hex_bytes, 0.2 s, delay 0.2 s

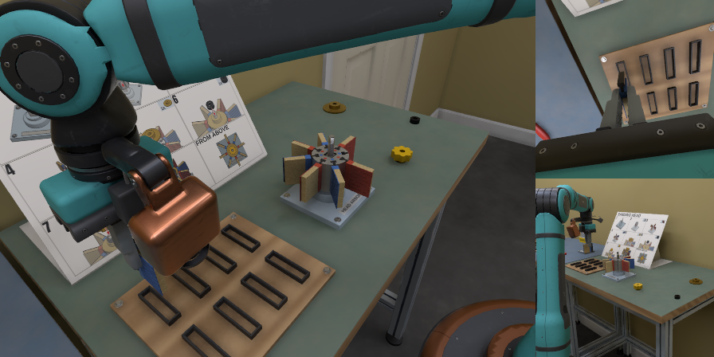R -158 301 281, 1 100 0, 68 0 74, 10. Camera 408, -3 59 81, 100 4 0

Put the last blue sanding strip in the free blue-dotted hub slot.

84894C7A47EF7F2CE3FFF
